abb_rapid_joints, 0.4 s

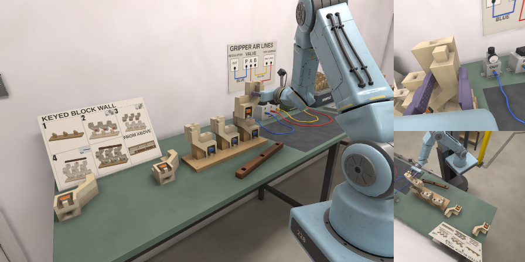R joints 90 33 -17 124 -9 -90 -131, 37 -585 253, 37 -93 1, -93 -37 -1, 42. Torso joints 498. Camera 479 292 455, -13 -92 -37, -98 17 -8
MoveAbsJ [89.8,33.3,-16.8,123.6,-9.4,-90.4,-131.0], vmax, fine, tool0;
g_MoveTo 42.3;
Set_torso [497.7];

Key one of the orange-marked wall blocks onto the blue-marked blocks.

MoveAbsJ [92.0,32.7,-17.4,125.7,-10.7,-93.4,-130.1], vmax, fine, tool0;
